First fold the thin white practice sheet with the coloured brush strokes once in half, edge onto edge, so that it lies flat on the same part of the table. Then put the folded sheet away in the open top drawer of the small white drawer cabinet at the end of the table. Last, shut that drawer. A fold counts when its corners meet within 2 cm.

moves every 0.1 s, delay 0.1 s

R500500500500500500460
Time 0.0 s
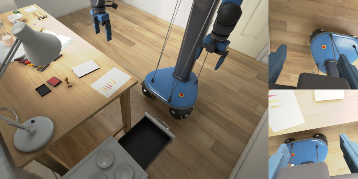C551 R457617445500600500430500571094e512571502 L588623395500600500429500571094e624589462

R501499499500498500460
R501498497500496500460
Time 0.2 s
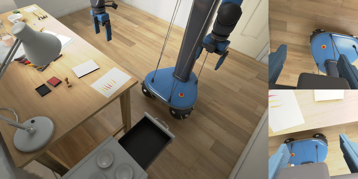C551 R457617445500600500429500570093e512571502 L588623395500600500429500571094e624589462

R501496494500492500500
R502494491500487500469
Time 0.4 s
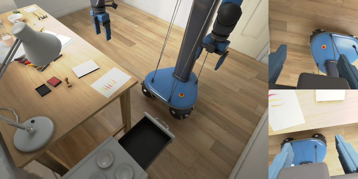C551 R457617444500600500425500566064e512570501 L588623395500600500429500571094e624589462

R503493489500484500500
R503493488500483500500
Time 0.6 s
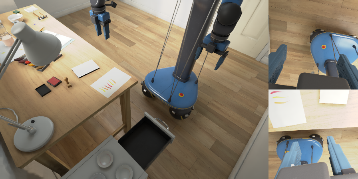C551 R458615441500600500417500556048e511569500 L588623395500600500430500571094e624589462

R503493488500483500500
R503492488500483500500
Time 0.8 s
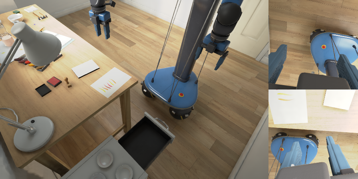C551 R459614438500600500410500545048e511568498 L588623395500600500430500571094e624589462

R503493488500483500500
R503493488500483500500
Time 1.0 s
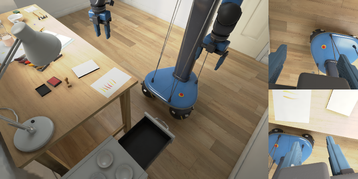C551 R459612436500600500405500532048e511566496 L588623395500600500430500571094e624589462

R503493488500483500500
R503493487500483500500
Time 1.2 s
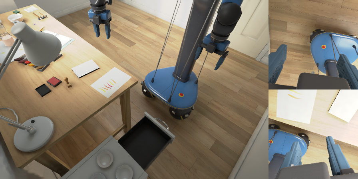C551 R460611433500600500402500519048e510565494 L588623395500600500430500571094e624589462

R503492487499483500500
R503493488500483500500
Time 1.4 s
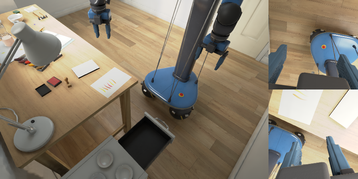C551 R461609430500600500400500506048e510563492 L588623395500600500430500571094e624589462

R503493488500483500500
R503492488500483500500
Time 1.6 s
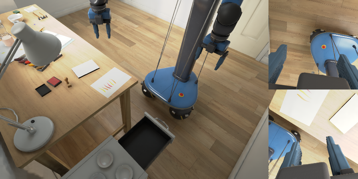C551 R461607427500600500400500492048e510561490 L588623395500600500430500571094e624589462

R503492488500483500500
R503492488500483500500
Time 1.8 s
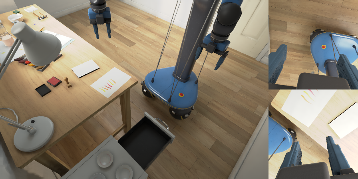C551 R462606425500600500402500479048e509559488 L588623395500600500430500571094e624589462

R504493488500483500500
R503493488500483500500
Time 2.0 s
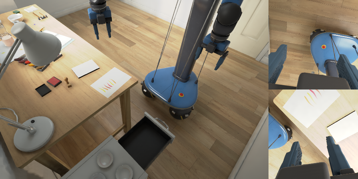C551 R463604422500600500406500466048e509557486 L588623395500600500430500571094e624589462

R503493488500483500500
R503492488499483500500
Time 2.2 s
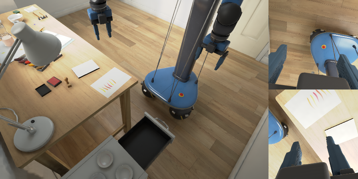C551 R464603419500600501411500454048e509555484 L588623395500600500430500571094e624589462

R503493488499483500500
R503493487500483500500
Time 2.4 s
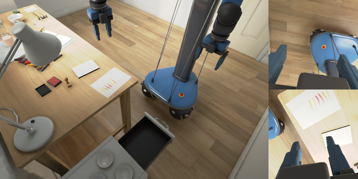C551 R464601416500600500418500442048e509553482 L588623395500600500430500571094e624589462

R503493488500483500500
R503493489500484500500
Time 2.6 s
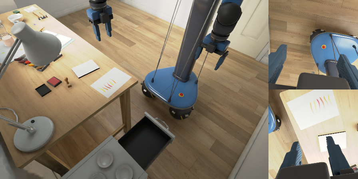C551 R465600414500600500427500432048e509551480 L588623395500600500430500571094e624589462

R502494491500487500500
R501495494500491500500
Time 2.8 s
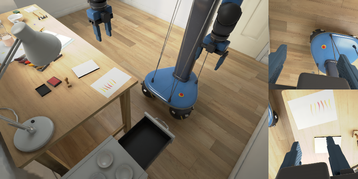C551 R465598411500600500435500424048e508548478 L588623395500600500430500571094e624589462

R501498497500495500500
hold
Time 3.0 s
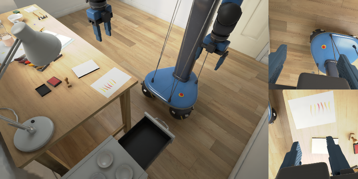C551 R466598411500600500438500422048e508547477 L588623395500600500430500571094e624589462

hold
hold
R500501500 L500501500
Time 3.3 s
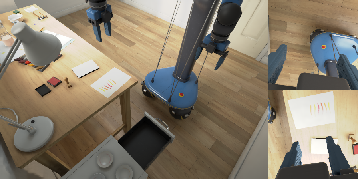C551 R466598411500600500438500422048e508547477 L588623395500600500430500571094e624589462

R500505500e500506500 L500505500e500505500
R500510500e500512500 L501510501e500511500
